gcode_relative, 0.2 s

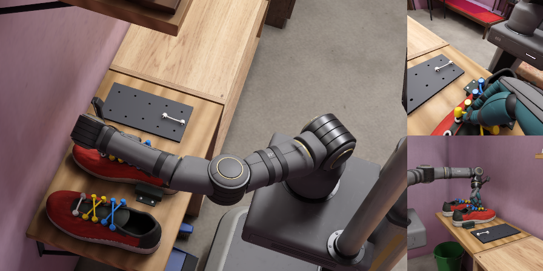R 518 72 93, 31 -37 -87, -94 -23 -24, 0, tips 13 34 106, 14 45 106, 5 37 58. Base. Camera 217 901 1515, 7 -54 -84, -95 -30 11

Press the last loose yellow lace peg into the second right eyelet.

G91 G1 X-0.8 Y3.0 Z0.0 A-0.1 B-0.1 C0.2 S0.1
M100 (thumb) 0.0 -5.4 1.1
M100 (index) -0.9 5.2 0.8
